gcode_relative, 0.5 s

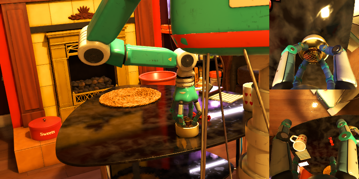R 416 51 255, 0 0 -100, 0 100 0, 126, tips 0 -73 123, 72 0 123, 0 72 123, -72 0 123. L 277 278 48, 0 0 -100, -14 -99 0, 39, tips 0 26 124, 27 0 124, 0 -27 123, -23 0 123. Camera -664 36 436, 88 40 -26, 39 -92 -8

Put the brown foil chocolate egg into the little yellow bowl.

T2 G91 G1 X0.2 Y-0.3 Z91.0 A0.0 B0.0 C0.0 S43.7
T2 M100 (index) -0.6 0.0 -1.0
T2 M100 (middle) 0.0 -1.0 0.1
T2 M100 (ring) -2.2 0.0 0.0
